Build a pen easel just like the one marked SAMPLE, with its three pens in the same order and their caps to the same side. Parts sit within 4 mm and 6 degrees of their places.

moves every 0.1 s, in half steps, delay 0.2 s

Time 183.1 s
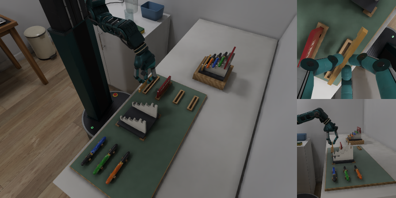C550 R493651401503600498415504552011t500485653i511506651m489506651e437603464

R477498451t500505498i498499499m502499499
R475500452496500497500i497499499m503498499
R475498452
R472500454499500498500t500504498i499499499m502499499
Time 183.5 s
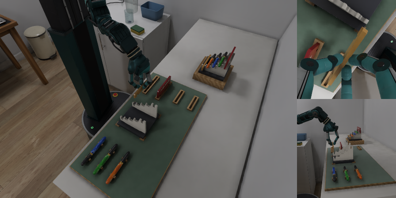C550 R488650391506600496415507552010t500485653i511506651m489506651e438602460

R473502453499500498500i499500500m501500500
R472504454496500497500t500503499
R474502455
R474504455i499500500m500500499
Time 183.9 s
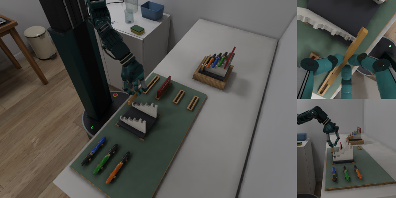C550 R483650381508600495415509552010t500485653i511506651m489506651e440602454

R475504452t500503499i501500500m499500500
R479510459t500502499
R483512468
R485512478
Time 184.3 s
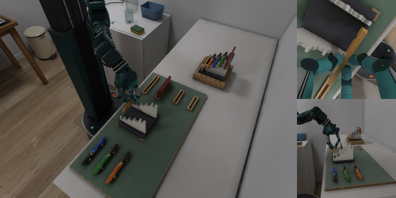C550 R477651371509599494415511552011t500485653i511506652m489506651e441601447

R489510485
R495506494t500503499
R499502498i499500500m501500500
hold
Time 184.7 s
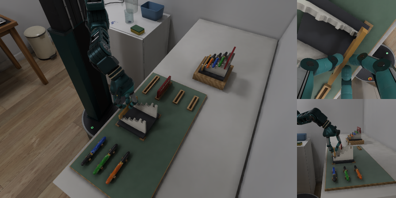C550 R474653366509599494415511552011t500485653i512507651m488507652e441600443

hold
R500502500
R500504500t500502499i501500500m499500500
R502506499503500501500
R502506499
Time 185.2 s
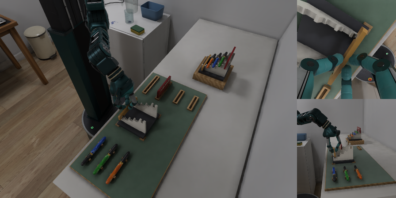C550 R474654365509599494415511552011t500485653i511507652m489507652e441600443

R502508499502500504500
R500508500502500504500
R500508500t500503499i499499500m501499500
R500506500
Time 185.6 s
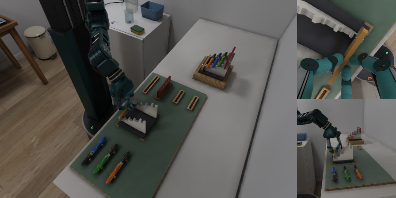C550 R474655365507600495415509552012t500485653i512507652m488507652e441599442

R502504499501500502500
R500502500
hold
Rt500502499i501500500m500500499
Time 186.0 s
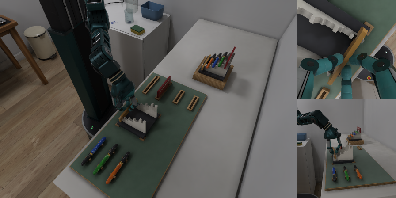C550 R474657365506600496415507552011t500485653i512507652m488507652e441599441

R500500500
Rm499500500
hold
Ri499500500
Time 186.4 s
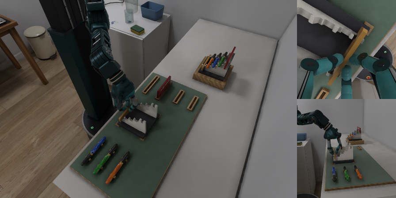C550 R474657365506600496415507552012t500485653i512507652m488507651e441599441

R500502500501500502500m501500500
R500504500
R501506502
R501506502
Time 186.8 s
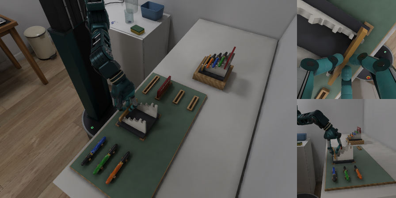C550 R474657365505600496415506552012t500485653i512507652m488507652e441599441

R503504501
R502502499i501500500m499500500
hold
R500500500
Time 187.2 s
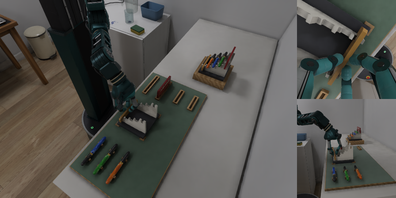C550 R474658365505600497415506552012t500485653i512507652m488507652e442599441

hold
Ri499500500m501499500
R500502500498500501500t500503499
R498506501
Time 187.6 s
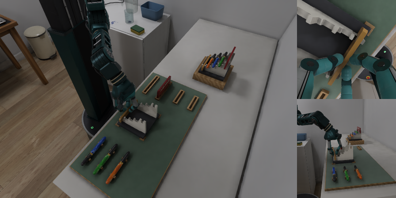C550 R474658365505600497415506552013t500485653i512507652m488507652e442599441

R500508500
R500506500t500502499
R500506500
R498506501
